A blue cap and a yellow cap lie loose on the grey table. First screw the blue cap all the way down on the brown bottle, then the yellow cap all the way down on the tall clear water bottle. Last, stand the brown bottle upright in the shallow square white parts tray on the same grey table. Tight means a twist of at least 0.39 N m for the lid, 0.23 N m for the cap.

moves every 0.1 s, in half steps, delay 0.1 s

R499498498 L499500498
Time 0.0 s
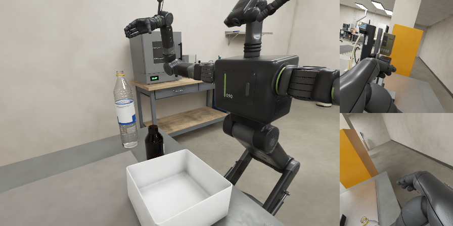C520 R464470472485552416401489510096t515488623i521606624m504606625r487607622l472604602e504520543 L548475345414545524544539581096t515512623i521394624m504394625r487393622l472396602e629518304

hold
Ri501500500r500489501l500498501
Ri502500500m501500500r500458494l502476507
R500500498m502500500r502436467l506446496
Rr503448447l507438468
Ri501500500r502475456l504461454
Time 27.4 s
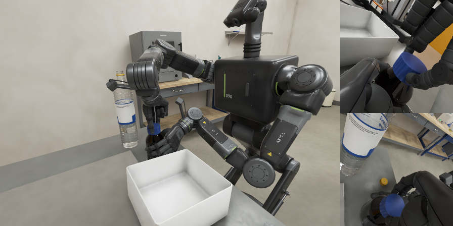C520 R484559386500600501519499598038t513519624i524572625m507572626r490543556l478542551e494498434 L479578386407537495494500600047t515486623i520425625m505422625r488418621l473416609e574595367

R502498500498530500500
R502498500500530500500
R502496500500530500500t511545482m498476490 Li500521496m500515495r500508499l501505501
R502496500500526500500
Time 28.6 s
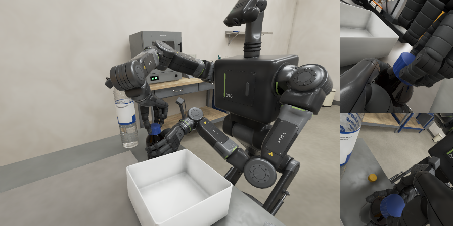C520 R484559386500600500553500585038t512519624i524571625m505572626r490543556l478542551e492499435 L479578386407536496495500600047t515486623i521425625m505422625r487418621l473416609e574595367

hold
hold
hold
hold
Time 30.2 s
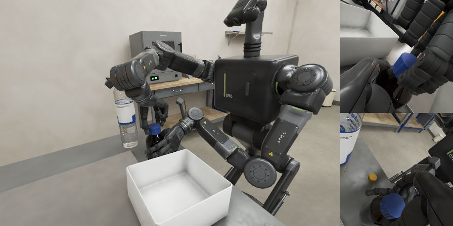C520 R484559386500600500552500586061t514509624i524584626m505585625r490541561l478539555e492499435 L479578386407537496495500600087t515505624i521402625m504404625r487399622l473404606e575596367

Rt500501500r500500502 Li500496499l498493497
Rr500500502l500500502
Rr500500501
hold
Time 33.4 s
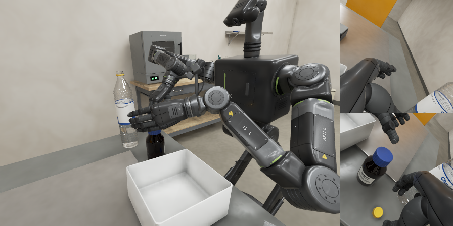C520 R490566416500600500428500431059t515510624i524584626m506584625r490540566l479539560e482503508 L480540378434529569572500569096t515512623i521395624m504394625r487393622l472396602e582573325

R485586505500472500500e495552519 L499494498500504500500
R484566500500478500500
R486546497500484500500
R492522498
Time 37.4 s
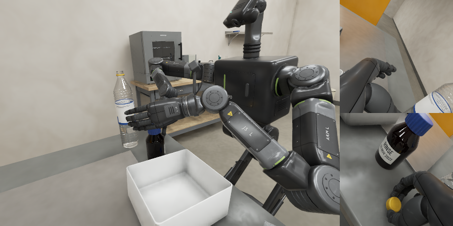C520 R486590417500600499444499417022t516530623i524567625m506567624r490540564l479539557e480516511 L479539377436529571574500567096t515512623i521395624m504394625r487393622l472396602e581573324

R509438504
R514414503t504537482r500500497l500500498
R516402502r500500497l500500498
R519392490e515440497
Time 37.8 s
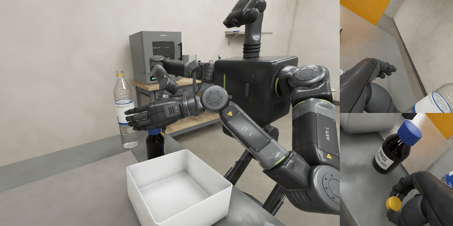C520 R487580418500600499444499417022t516530623i525566625m506567624r490540561l479540555e482512513 L479539377436529571574500567096t515512623i521395624m504394625r487393622l472396602e581573324

R522390483r500501497l500501498e515432489
R524388475
R523388472
R514386476t505537482i495479492m500481492r499501499l500501499
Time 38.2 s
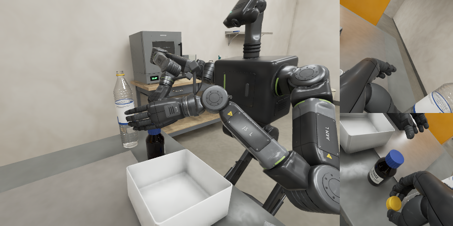C520 R492557414500600499444499417022t515530623i525566625m506567624r491541557l479541552e486497511 L479540377436529571574500567096t515512623i521395624m504394625r487393622l472396602e581573324

R502386484 L501498504
R488384491502500500500e519456496 L494506525500496500500
R476384497r500502499e521460499 L484512550500490500500
R466388504e518470504 L478510577500484500500
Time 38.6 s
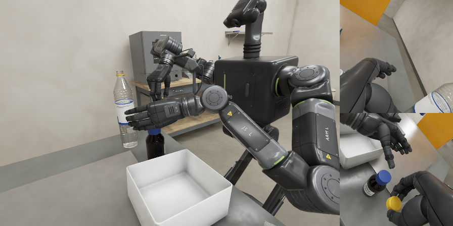C520 R491535411500600500444500417022t515530624i524567625m506567624r490542556l478542551e489488510 L479540380435529570573500568096t515512623i521395624m504394625r487393622l472396602e578575328

R459394509e514480503 L475500591498482500500
R452396512e510482500 L474474593498480500500e408488571
R448398513e510482494 L470454583499480498500e401458557
R442400511e507480487 L470446569498482500500e407448554
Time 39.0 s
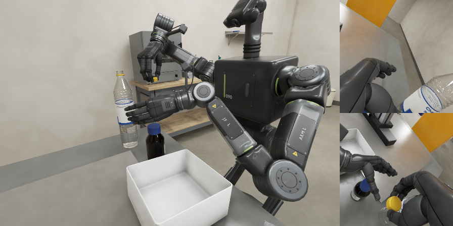C520 R482514413500600500444500417022t515530624i524567625m506567624r490543556l478542551e491485510 L473539396427530561564500577096t515512623i521395624m504394625r487393622l472396602e561574342

R435408507e505482481 L472456557500486500500e427460557
R423418503 L476478544500490500500e452478548
R418434501 L481498530500494500500
R418466499 L488506516
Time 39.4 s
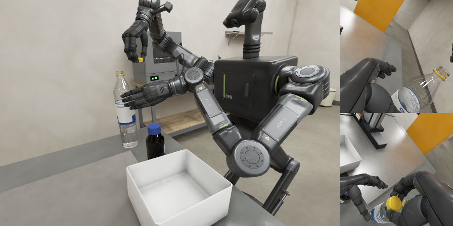C520 R470499415500600500444500417022t515530624i524567625m506567624r490543556l478542551e492482506 L467532406422530555558500582096t515512623i521395624m504394625r487393622l472396602e552569349

R427494497 L497502505500498500500
R453522497
R480532497
R498526500
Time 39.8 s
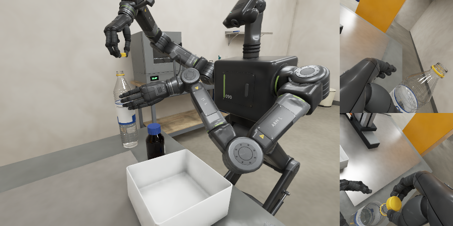C520 R456497415500600500444500417022t515530624i524567625m506567624r490543556l478542551e489484502 L465533408421531553556500583096t515512623i521395624m504394625r487393622l472396602e550569352

R504510501
hold
hold
hold
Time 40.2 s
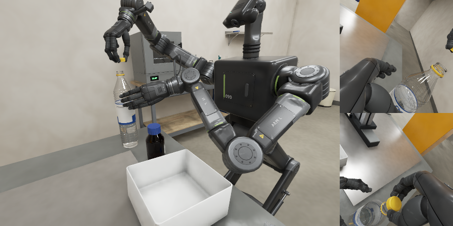C520 R455500415500600500444500417022t515530624i524567625m506567624r490543556l478542551e489485503 L466533408421531553556500583096t515512623i521395624m504394625r487393622l472396602e550569352

L475506511t500493501i500505501m500505500r500505500l500503502e491488504
L448514523e479468503
L430520535i500505501m500505500r500505500e469450503
L432522538i500500499m500504500r500504500l501503502e467442503
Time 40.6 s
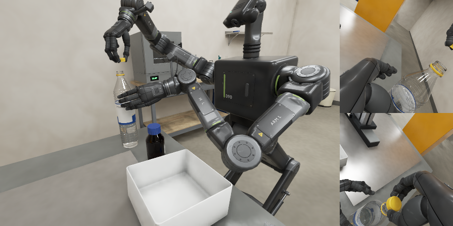C520 R456500415500600500444500417022t515530624i524567625m506567624r490543556l478542551e489485503 L461535410421531554556500583093t515507624i521401626m504398625r487397622l472397603e549567353

L447516533i500497498e470448503
L466510523i500496498e477458503
L485506513t500495501i500493498r500503500l500503501e487474501
Lt500489502i500496499m500501500r500502500
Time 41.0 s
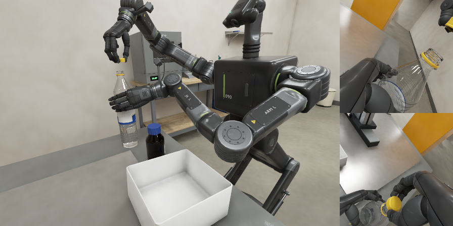C520 R455500415500600500444500417022t515530624i524567625m506567624r490543556l478542551e489485503 L450539416421531553556500583087t515505624i521404627m504401625r487401622l472400605e543557353

Lt501484502i499500500m500503500
Lt500504499i500500498m499500500r500498500
Lt500509499i501500498m500499500
R500502498 Lt500507499i501494498m500505500r500506500l500515503
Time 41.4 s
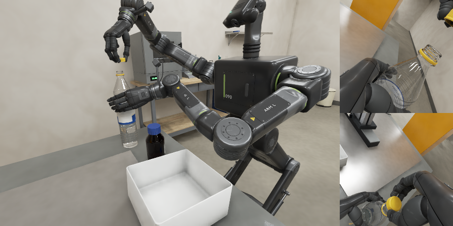C520 R456500415500600500444500417022t515530624i524567625m506567624r490543556l478542551e489485503 L449539417421531554556500583079t515496626i520402627m504403625r487403622l472403606e542555353

R497508497 Lm500511500r500512500l500521503
R495514497500502498500 Lt500501500m500512500r500512500l500519503
R494514499 Lm500512500r500512500l500502501
R494514499 Lm500512500r500512500
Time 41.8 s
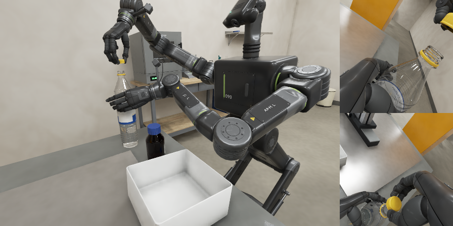C520 R454502414500600500443500418022t515530624i524567625m506567624r490543556l478542551e488486503 L449539416421531553556500583087t515506624i521396624m504413625r487413622l472417609e542555353

R496512499 Lm500512500r500512500
R496512499 Lt500492502i500507502m500500499r500496500l500496500
R498510500t506537482i497477492 Lt501472502i499516503m500502498
R499506498 Lt503454499i499524503m500507497
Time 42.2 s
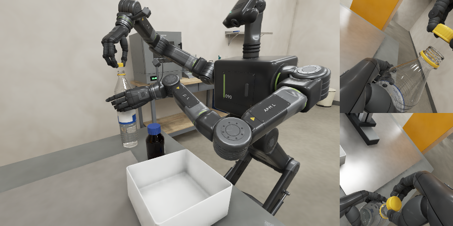C520 R453505414501600500443500418022t515530624i524567625m506567624r490543556l478542551e487487503 L449539417421531553556501583084t514507624i521397625m504420626r487418622l472415609e542555353

R502502499 Lt502458496i499523501m500515496r501508499
R502498499 Lt502463494i500516500m500519496r501511499l500505501
Lt501465494m500520496
Li500511501r501511499l500505501
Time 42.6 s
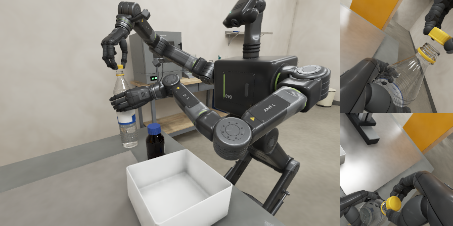C520 R452506414501600500443500418022t516530624i524567625m506566624r490543556l478542551e487487503 L449539417421531553556500583061t516490626i520412627m504416625r487413621l472411609e542556353

Lt500467495r501511499l501505501
hold
hold
hold
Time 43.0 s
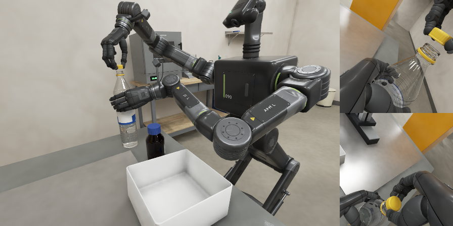C520 R452506414501600500443500418022t517530624i524567625m506566624r490543556l478542551e487487503 L449539417421531553556501583061t516490625i521413627m504417625r487414621l472413609e542556353

R504498499
hold
hold
hold
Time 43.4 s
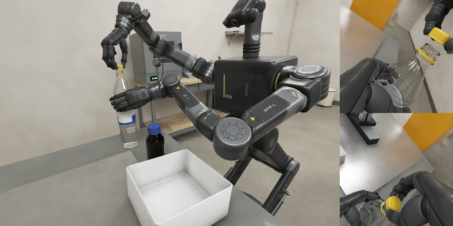C520 R452506414501600500443500418022t517530624i524567625m506566624r490543556l478542551e487487503 L449539417421531553556501583061t516490625i520413627m504417625r487414621l472413609e542556353

R506500501
R507504504
R507508504t503537482i496477491m500483493 Lt499466495i500511500m501518496r500511499
R504508501e503500507
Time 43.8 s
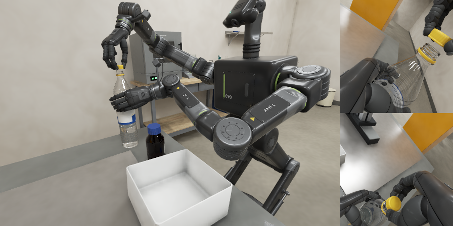C520 R453507415501600500443500418022t517530624i524567625m506566624r490543556l478542551e487488504 L449539417421531553556501583061t516490625i520413627m504417625r487414621l472413609e542556353

R502508499
R502506499
R504508499
R504508499
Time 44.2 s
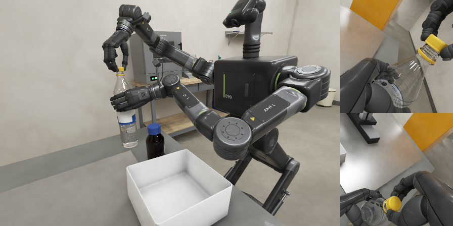C520 R453509415501600500443500418022t516530624i523567625m506566624r490543556l478542551e487488505 L449539417421531553556501583060t515491625i520415627m504418626r487415621l472413609e542556353

R504508499
R504508499
hold
R504498499 L502498499500500500500t498466495i501508500r501511499
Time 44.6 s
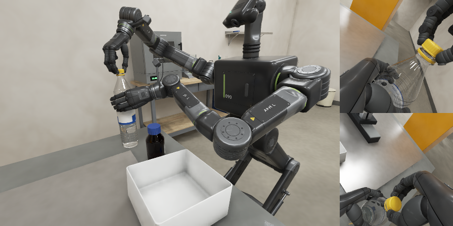C520 R453510415500600500443500418022t515529624i523567625m506567624r490543556l478542551e487489505 L449539417421531553556501583059t515491625i520415627m504418626r487415621l472413609e542556353

hold
hold
hold
hold
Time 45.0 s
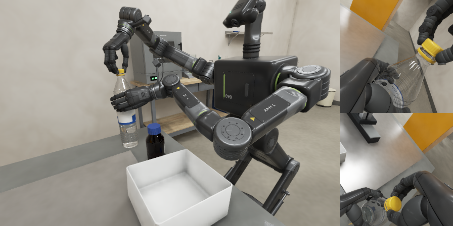C520 R453510415500600500443500418022t515529624i523567625m506567624r490543556l478542551e487489505 L449539417421531553556501583059t515491625i521415627m504418626r487415621l472413609e542556353

hold
R504498499502542500500
R504498499502584499500
R507498497502612500500 L504496499
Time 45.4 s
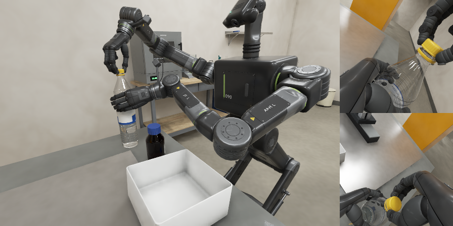C520 R453510415501600500431500427022t515529624i523567625m506567625r490543556l478542551e489485504 L449539417421531553556501583059t515491625i521416627m504418626r487415621l472413609e542556353

R507498497500616500500e526436442
R504498499502618500500
R504498499502618500500
R502498499502618500500
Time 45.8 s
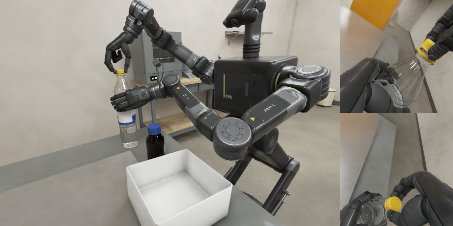C520 R453510415501600499401501485022t515529624i523567625m506567625r490543556l478542551e492476495 L449539417421531553556501583059t515491625i521416627m504418626r487415621l472413609e542556353

R505498497502616500500e523466392
R504498499502616500500e532468386
R505498497502612500500
R504498499500602500500e522496396
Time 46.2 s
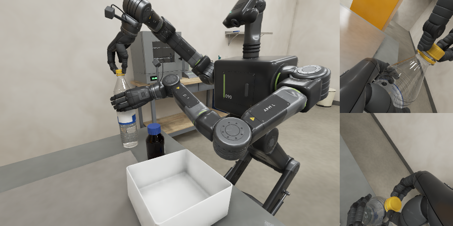C520 R453511414500600499419501559022t515529624i523567625m506567624r490543556l478542551e497469475 L449539417421531553556501583059t515491625i521416627m504418626r487415621l472413609e542556353

R502500499500592498500e536492399
R504498501500574498500e550486407
R504496499500546500500
hold
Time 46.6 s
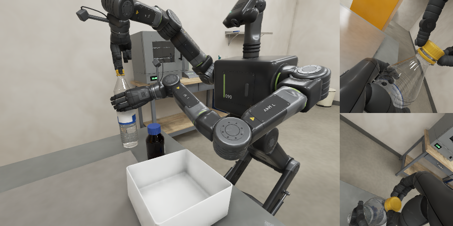C520 R453511414500600500469500595022t515529624i523567625m507566624r490543556l478542551e503467456 L449539417421531553556501583059t515491625i521416627m504418626r487415621l472413609e542555353

R504498501
hold
Rt503533486i498480493m499484494
Rt501516495i499491497m500492497
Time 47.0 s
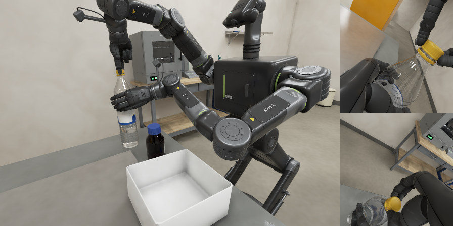C520 R453511414500600500477500597022t515529624i523567625m507566624r490543556l478542551e505467453 L449539417421531553556501583059t515491625i521416627m504418626r487415621l472413609e542556353

Rt500499500i499500500m501500500
Ri499501500m501501500
Rt500499500i499502500m500502500
Rt499499500i500502500m500503500
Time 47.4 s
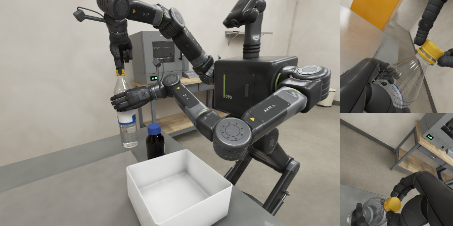C520 R453511414500600500476500597027t516526624i523568625m507567625r490543556l478542551e505467453 L449539417421531553556501583059t515491625i521416627m504418626r487415621l472413609e542556353

Rt499497499i500504500m500504500
Rt499490499i500509500m500509500r500498504l500499501
Rt500491500i500509500m500506500r500499503l501498505
Rt500494501i501504500r500498507l500499504
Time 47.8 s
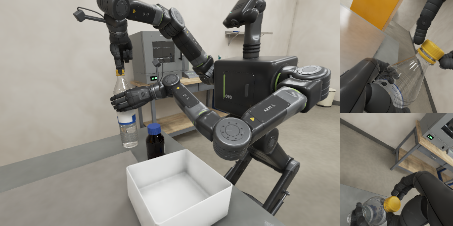C520 R453511414500600499476501597039t515521623i523575625m507574625r490542558l478541552e505467453 L449539417421531553556501583059t515491625i521416627m504418626r487415621l472413609e542556353

Rt500499501i501499500m500500501r500499504l500499503
Rr500500504l500500502
Rr500500502
R502498499500468500500r500500502l500500502e493492529
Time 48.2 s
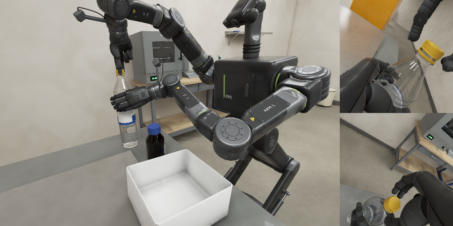C520 R453511414500600499476501597044t515517624i524576625m507576626r490541563l478540556e505467453 L449539417421531553556501583059t515491625i521416627m504418626r487415621l472413609e542556353

R502498500500424500500r500500502e484484576
R504496501500390502500r500500502l500500502
R504496501500378502500r500499501
R504496499500376500500r500499501l501500501e478506622
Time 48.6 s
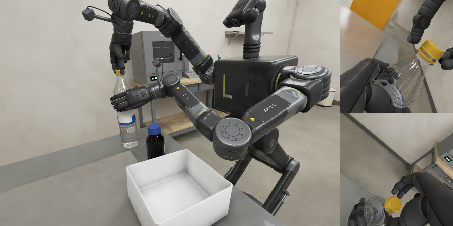C520 R453511414500600500431500573043t515518624i524576625m507576626r490541565l478540558e503464471 L449539417421531553556501583059t515491625i521416627m504418626r487415621l472413609e542555353

R504496499500376500500 Lt497466495l502505501
R502498499498378500500l501499501
R502496500498378500500
R504498501498378500500
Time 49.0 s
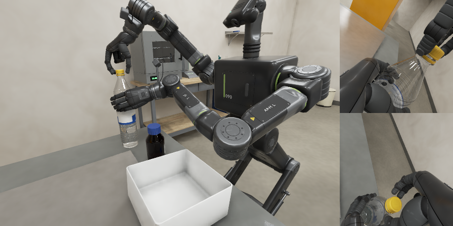C520 R453511414501600500400501499043t515518624i524576625m507576626r490540566l479539559e497470494 L449539417421531553556501583059t515491625i521416627m504418626r487415621l473413609e542555353

R504498501498378500500
R502498500498398500500
R500498500498426500500
R502498499500446500500
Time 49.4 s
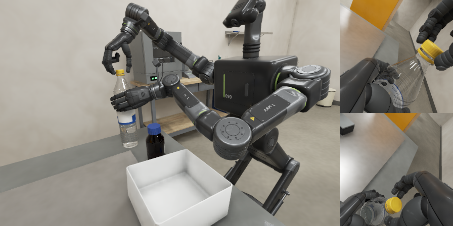C520 R453510415500600500427500431043t515518624i524576625m507576626r490540566l479539560e491482505 L449539417421531553556501583059t515491625i521416627m504418626r487415621l473413609e542555353

R504500499500452500500
R504498499500452500500e478538499
R502500500500462500500e474544496
hold
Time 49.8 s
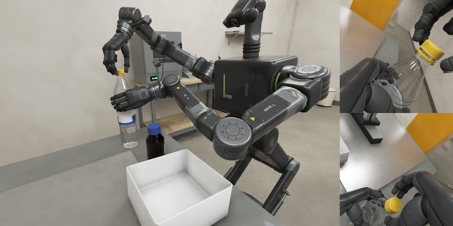C520 R453510414500600500453500412043t515518624i524576625m507576626r490540566l479539560e487489505 L449539417421531553556501583059t515491625i521416627m504418626r487415621l473413609e542556353

hold
hold
hold
R502496499t500504500i500497500m500496500
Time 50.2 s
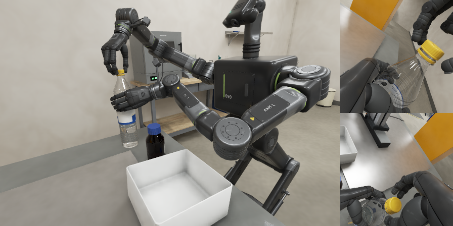C520 R453511415500600500458500409043t515518624i524576625m507576626r490540566l479539560e486490505 L449539417421531553556501583059t515491625i521416627m504418626r487415621l473413609e542555353

R500496498t500505500i500495500m500494500e495508497 Ll501504501
R500498498t500505500e493512496
R500500498t500505500i500495500m500494500e493512496
R502498500500500500500t500504500i500495500m500494500
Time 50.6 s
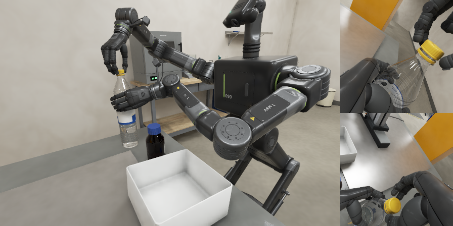C520 R452511414500600500457500409034t515522625i524572625m507570626r490540566l479539560e485492504 L449539417421531553556500583059t515491625i521416627m504418626r487415621l473413609e542555353

Rt500504500i500495500m500494500
Rt500500499i500495500m500494500
R502498499500506500500t500499500i500495500m500499499
R502498499500538500500t501509498i499497499m499495498
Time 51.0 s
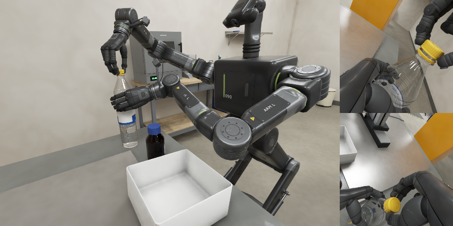C520 R452511415500600500457500410028t515523624i524566626m507565627r490540566l479539560e485492504 L449539417421531553556501583059t515491625i521416627m504418626r487415621l473413609e542555353

R504498499500576500500t502527492i498491497m499488494r500500497l500500498
R506498499500600500500t505540484i497484494m499481491
R505496497500604500500t504532489i498487496m499485494r500500497l501500497e522444468
R503496497500604500500t505534487i498484495m499483493r500500497l501501497
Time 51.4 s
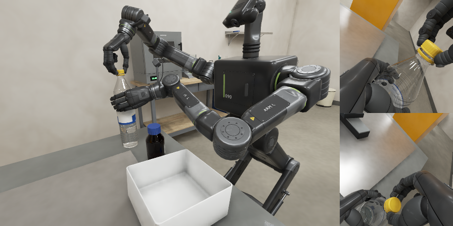C520 R452511415501600500420501440023t514527624i524565625m507564625r490540564l479539558e488485502 L449539417421531553556501583059t515490625i521415627m504418626r487415621l473413609e543555353

R503496497502606500500t506537484i498482494m499481492r500500497
R502496499501606502500t507541480i497480492m499480490r500500497l500500498
R502496499502606500500m499480490r500500497l500500498
R502498499502604500500l500500498e524458405
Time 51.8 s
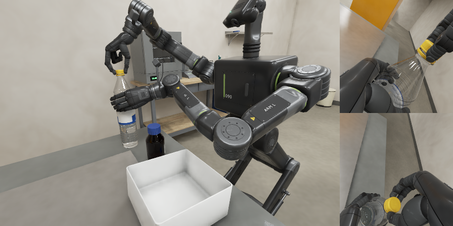C520 R452511415501600500400501497022t514527624i524565625m506563625r490540561l479540555e491477492 L449539417421531553556500583059t515490625i521415627m504418626r487415621l473413609e543555353

R502496499502602500500r500501497l500501498e533458403
R504496499502578500500
R504496499500552500500
R502496500500534500500t507540481r499501499l500501499e512492464
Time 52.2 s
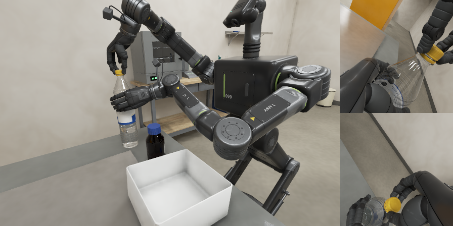C520 R452511414500600500420500560022t514527624i523566625m504563625r491541557l479540553e496470474 L449539416421531554556500583059t515490625i521415627m504418626r487415621l473413609e542555353

R502496500500530500500e518486465
R502496499500528500500
R503496497500528500500i498479492r500501499l500501499
R503496497500530500500
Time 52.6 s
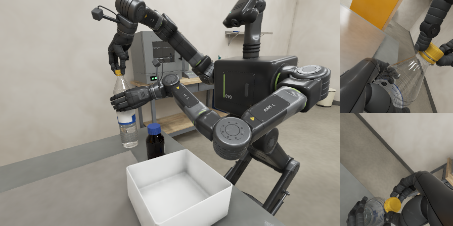C520 R452511415500600500432500573022t514527624i523566625m504563625r490541557l478541552e498468470 L449539417421531553556500583059t515490625i521415627m504418626r487415621l473413609e542555353

R502496499500530500500
R502496499500528500500
R502496499500528500500e510500467
R502496499499530498500e519494463
